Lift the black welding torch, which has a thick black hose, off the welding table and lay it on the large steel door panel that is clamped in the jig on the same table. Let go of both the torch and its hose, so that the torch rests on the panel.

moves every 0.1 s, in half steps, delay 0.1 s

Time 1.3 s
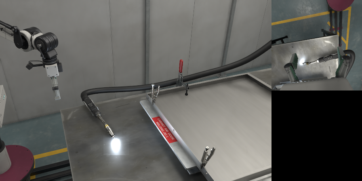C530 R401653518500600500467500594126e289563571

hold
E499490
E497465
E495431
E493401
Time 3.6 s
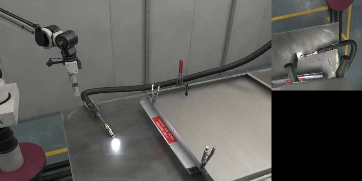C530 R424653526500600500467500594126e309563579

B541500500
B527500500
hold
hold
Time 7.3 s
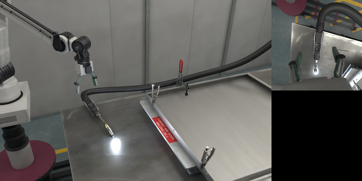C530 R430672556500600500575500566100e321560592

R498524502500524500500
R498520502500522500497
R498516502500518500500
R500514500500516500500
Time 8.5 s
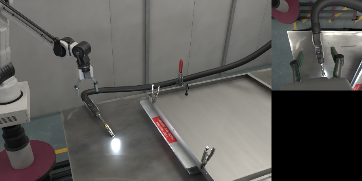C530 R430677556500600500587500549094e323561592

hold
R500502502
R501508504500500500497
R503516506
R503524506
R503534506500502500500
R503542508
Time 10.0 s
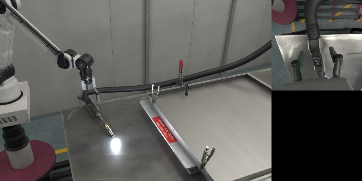C530 R431696559500600500588500547087e333565589

R502526500500500500497
R500518500
hold
R500504500
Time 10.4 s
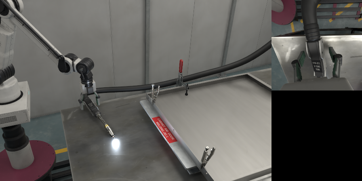C530 R431701559500600500588500547084e337567588

hold
hold
R500500500500500500460
R500500500500500500460
R500500500500500500460
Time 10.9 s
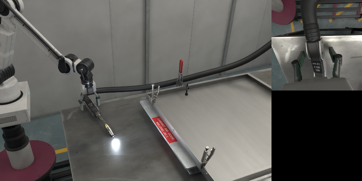C530 R431702559500600500588500547082e337567588

R500500500500500500460
R500500500500500500460
R498500498500500500460
R498500498500502500490
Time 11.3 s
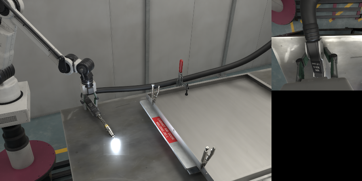C530 R431702559500600500588500547050e337567588

R498498498500502500490
R496496499500500502490
hold
hold
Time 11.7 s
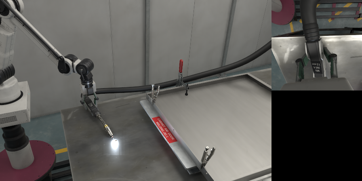C530 R431702559502600500588499547048e337567588

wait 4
R496492501
R496488501
R496478499
R498466498
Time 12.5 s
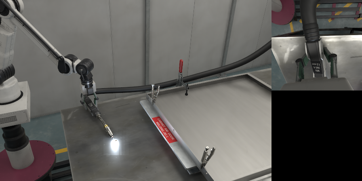C530 R431702559502600500588499547048e337567588

R498454498
R498444498
R496426499
R496420499
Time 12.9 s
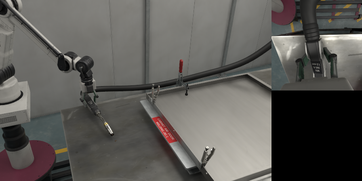C530 R431696559501600501588499547048e332564589

R498418500
R498422500
R500424500
R500428498
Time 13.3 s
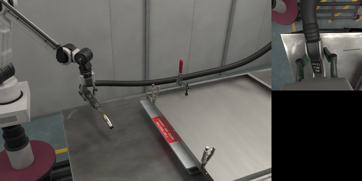C530 R431686559500600500588500547048e327562591

R500432498
R500436498
R500442500
R500450500
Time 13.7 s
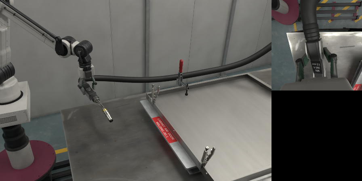C530 R431676558499600500588501548048e323561592

R500462500
R500472498
R500480498
R500484500500504498490
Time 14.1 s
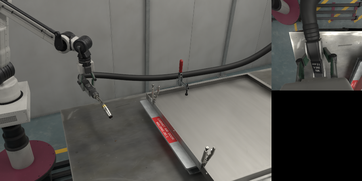C530 R431670558499600500588501548047e320560593

hold
hold
R498488500500502498500
hold
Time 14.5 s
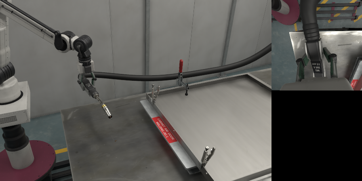C530 R431670558499600500588501547046e320560593

hold
R500488500499504496500
hold
hold
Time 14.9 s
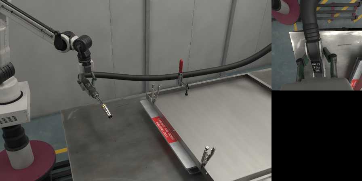C530 R431670558500600500588500547046e320560593

hold
hold
R498488500
R496488501
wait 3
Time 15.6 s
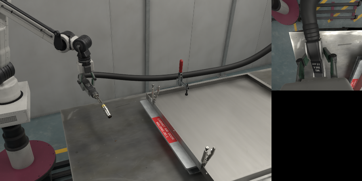C530 R431670558500600500588500547046e319560593

hold
R498486500
R498478500e494488501
R498466500e496476501
R500452500e496462501
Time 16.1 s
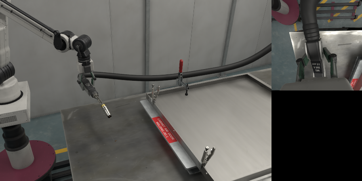C530 R431669558500600500588500547046e319559593

R500440500e494452501
R500428500e492446503
R498426500e490444503
R498430500e492444503
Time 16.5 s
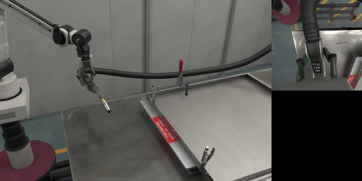C530 R431659558500600500588500547045e319550593

R498434500501504496490e494446501
R500438500e494448501
R500440500e496448501
R500438500e496448501
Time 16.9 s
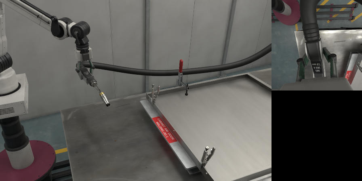C530 R431651558500600500588500547044e319544593

R500438500e496448503
R500438500e494448503
R500440500e494448503
R500440500e494448503
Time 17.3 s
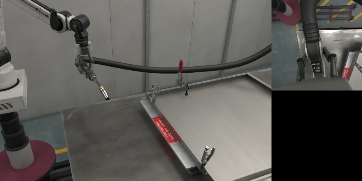C530 R431643558500600500588500547044e319536593

R500442500e494448503
R498440502e492448503
R500438502e492448503
R500438502e492448503
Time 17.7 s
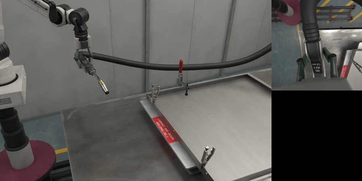C530 R431634558499600500588501547044e319526593

R500440500e492448503
R500442500e492448501
R500442500e492448501
R498440500e492448503
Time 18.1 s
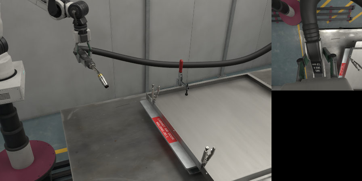C530 R431627558499600500588501547044e319520593

R498444500e492448501
R500454500e496450501
R500466500e502464500
hold
